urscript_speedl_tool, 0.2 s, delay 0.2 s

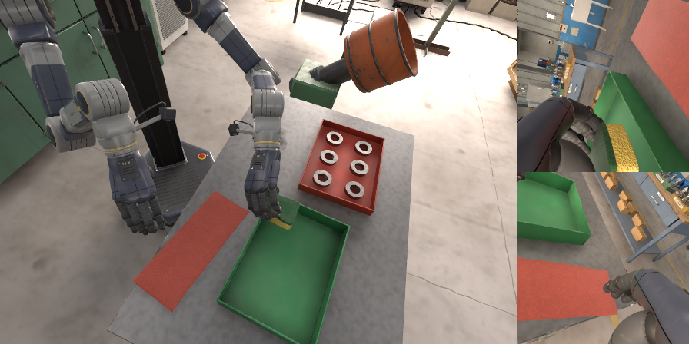R -197 537 279, 0 100 0, 40 0 -92, 96, tips 15 -12 123, 21 106 124, 4 106 125, -13 107 122, -28 104 102. L 67 556 292, 42 83 -37, 49 14 86, 46, tips 15 -13 125, 21 -74 125, 4 -73 126, -13 -68 122, -28 -69 109. Camera 1511, 6 82 57, 100 -7 0

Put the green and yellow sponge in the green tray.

speedl(in_tool([0.000, 0.000, 0.000, 0.00, 0.00, 0.00]), a=5) # right
rq_move(0) # right
set_thumb([0.000, 0.000, 0.000]) # right
set_index([0.000, 0.000, 0.000]) # right
set_middle([0.000, 0.000, 0.000]) # right
set_ring([0.000, 0.000, 0.000]) # right
set_little([0.000, 0.000, 0.000]) # right
speedl(in_tool([-0.050, -0.202, 0.078, 0.00, 0.00, 0.00]), a=5) # left
rq_move(173) # left
set_thumb([0.000, 0.000, 0.000]) # left
set_index([0.000, 0.000, 0.000]) # left
set_middle([0.000, 0.000, 0.000]) # left
set_ring([0.000, 0.000, 0.000]) # left
set_little([0.000, 0.000, 0.000]) # left
